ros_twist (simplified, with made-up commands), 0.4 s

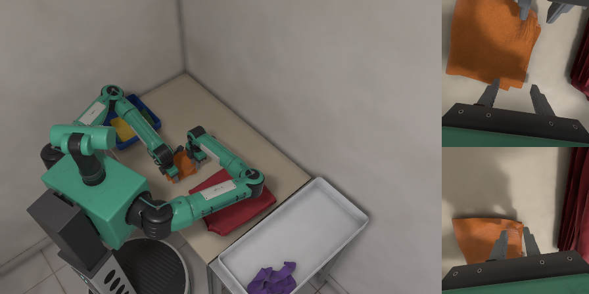R 522 -76 53, -11 4 -99, -31 -95 0, 30. L 410 -20 43, 13 -4 -99, -37 -93 -1, 60. Base. Camera -300 -748 1543, 52 33 -79, 53 -85 0

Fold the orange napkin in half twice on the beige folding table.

right_twist: {linear: {x: 0.009, y: 0.001, z: 0.008}, angular: {x: 0.00, y: 0.00, z: 0.00}}
right_gripper: {position: 0.030}
left_twist: {linear: {x: 0.000, y: -0.003, z: -0.003}, angular: {x: 0.02, y: 0.05, z: -0.14}}
left_gripper: {position: 0.063}
cmd_vel: {linear: {x: 0.000, y: 0.000}, angular: {z: 0.000}}
